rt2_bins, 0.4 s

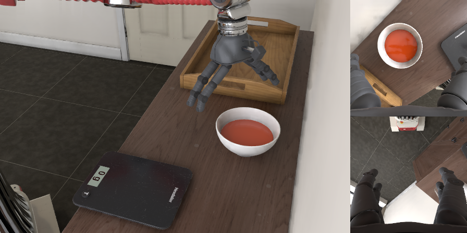R 544 7 274, 0 0 -100, 0 100 0, 126, tips 18 -74 147, 18 74 147, -18 74 147, -18 -74 147. L 481 703 145, 17 0 -99, 7 -100 1, 126, tips 18 101 127, 18 -102 129, -18 -102 129, -18 102 129. Camera 1051 297 618, -73 33 -60, 43 90 -3

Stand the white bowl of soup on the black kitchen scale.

0 128 128 128 128 128 128 0 128 128 128 128 128 128 128 128 128 128 128 128 139 143 98 129 123 131 0 128 128 128 128 128 128 128 128 128 128 128 128
